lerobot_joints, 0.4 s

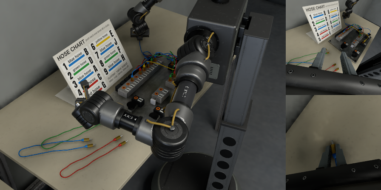R joints 76 31 -125 73 -66 -38 30, 566 -481 17, 25 -62 -74, -92 -38 0, 13. L joints 128 101 -123 111 -58 44 -133, 386 436 329, 30 -81 -50, -94 -34 0, 40. Torso joints 872. Base. Camera -115 1291 1232, 26 -70 -67, -93 -36 1
{"right_j1.pos": 75.5, "right_j2.pos": 30.9, "right_j3.pos": -124.7, "right_j4.pos": 72.6, "right_j5.pos": -65.9, "right_j6.pos": -38.4, "right_j7.pos": 30.0, "right_grip.pos": 12, "left_j1.pos": 128.4, "left_j2.pos": 100.9, "left_j3.pos": -122.6, "left_j4.pos": 110.9, "left_j5.pos": -57.6, "left_j6.pos": 43.8, "left_j7.pos": -132.8, "left_grip.pos": 37, "t1.pos": 871.6, "forward.pos": 0.0, "left.pos": 0.0, "turn_left.pos": 0.0}

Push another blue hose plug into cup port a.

{"right_j1.pos": 77.5, "right_j2.pos": 31.9, "right_j3.pos": -125.1, "right_j4.pos": 75.9, "right_j5.pos": -65.7, "right_j6.pos": -39.5, "right_j7.pos": 28.2, "right_grip.pos": 0, "left_j1.pos": 128.4, "left_j2.pos": 101.0, "left_j3.pos": -122.6, "left_j4.pos": 110.9, "left_j5.pos": -57.7, "left_j6.pos": 43.8, "left_j7.pos": -132.8, "left_grip.pos": 37, "t1.pos": 871.6, "forward.pos": 0.0, "left.pos": 0.0, "turn_left.pos": 0.0}
